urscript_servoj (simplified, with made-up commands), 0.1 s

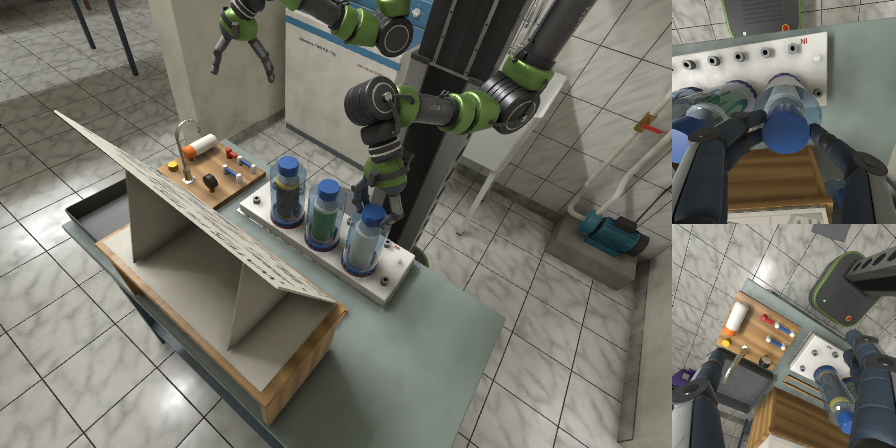R joints 36 -19 134 -11 -76 -165, 319 -420 304, 0 0 -100, -61 79 0, 126, tips 0 -75 145, 12 74 146, -12 74 146. L joints -30 1 102 -41 -112 -84, 433 95 229, 1 0 -100, 19 98 0, 43, tips 0 34 146, 12 -27 147, -12 -26 147. Torso joints 844. Base. Camera 907 275 750, -57 -32 -76, -60 79 12
right: servoj([0.6320, -0.3274, 2.3336, -0.1842, -1.3328, -2.8827])
right: rq_move(0)
right: set_thumb([0.000, -0.075, 0.145])
right: set_index([0.012, 0.074, 0.146])
right: set_middle([-0.012, 0.074, 0.146])
left: servoj([-0.5230, 0.0245, 1.7755, -0.7175, -1.9516, -1.4621])
left: rq_move(168)
left: set_thumb([0.000, 0.034, 0.146])
left: set_index([0.012, -0.027, 0.147])
left: set_middle([-0.012, -0.026, 0.147])
set_torso([0.844])
set_base([0.000, 0.000, 0.0000])

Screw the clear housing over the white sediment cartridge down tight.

left: servoj([-0.5221, 0.0243, 1.7755, -0.7177, -1.9510, -1.4626])
left: rq_move(202)
left: set_thumb([0.000, 0.019, 0.142])
left: set_index([0.012, -0.020, 0.145])
left: set_middle([-0.012, -0.019, 0.145])
set_base([0.000, 0.000, -0.0001])
